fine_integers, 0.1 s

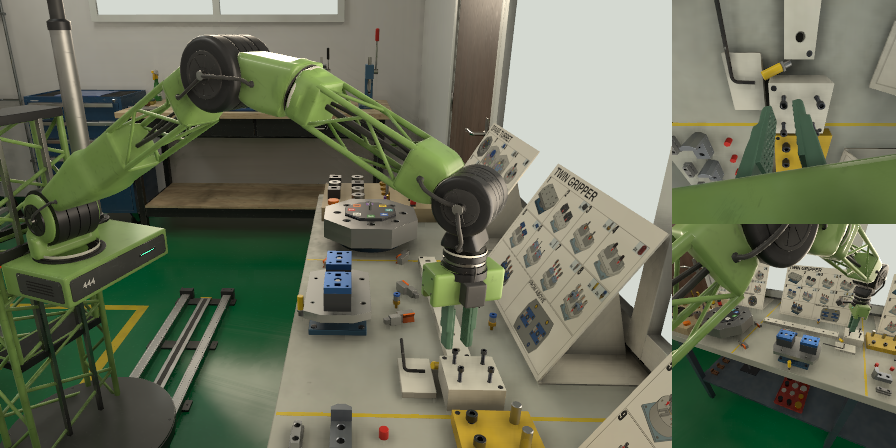R 1073 -166 73, 0 0 -100, 82 57 0, 22. Camera 1154 -875 535, -35 87 -35, 93 37 0
107321,-16603,7255,14482,27849,-30,2171

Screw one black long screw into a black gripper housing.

107225,-16639,6440,14481,27842,-26,2171
